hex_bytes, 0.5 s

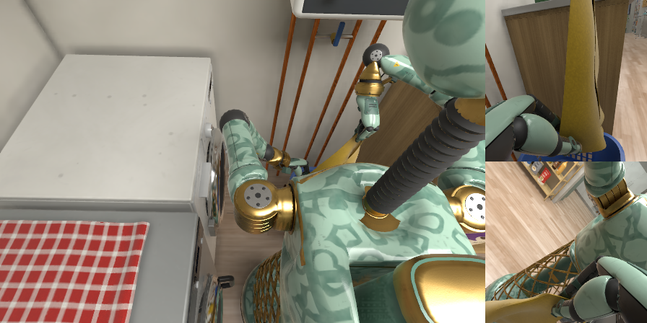R 319 526 436, -7 100 0, 3 0 -100, 0, tips 11 34 105, 14 45 106, 5 38 53. L 233 771 436, 40 78 -48, -77 0 -64, 0, tips 12 -34 106, 14 -47 106, 5 -37 62. Camera 1439, 2 83 56, 100 -2 0

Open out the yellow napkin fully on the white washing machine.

800800800800800800FF8800800800800800800800800800800800800800800800FFF81E72C7A98218BB7A78008007D8
